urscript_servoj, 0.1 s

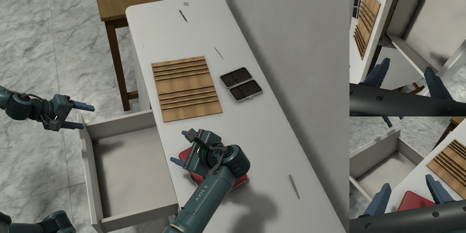R joints 82 9 -73 31 -59 86 -111, 605 -17 910, -19 73 -66, 80 50 33, 70. L joints 76 83 -107 133 17 -41 -7, 429 282 815, 73 -17 -66, -68 -4 -73, 70. Torso joints 311. Base. Camera 355 -358 1747, 29 44 -85, 84 -54 1
servoj([1.4266, 0.1559, -1.2708, 0.5479, -1.0363, 1.4965, -1.9360]) # right
rq_move(93) # right
servoj([1.3297, 1.4502, -1.8731, 2.3272, 0.2918, -0.7082, -0.1144]) # left
rq_move(94) # left
set_torso([0.311])
set_base([0.000, 0.000, 0.0000])

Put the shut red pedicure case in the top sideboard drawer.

servoj([1.4497, 0.1869, -1.3068, 0.5742, -1.1064, 1.4901, -2.0877]) # right
rq_move(89) # right
servoj([1.4600, 1.2169, -1.8701, 2.2469, 0.5481, -0.8810, 0.0804]) # left
set_base([0.000, 0.000, 0.0002])
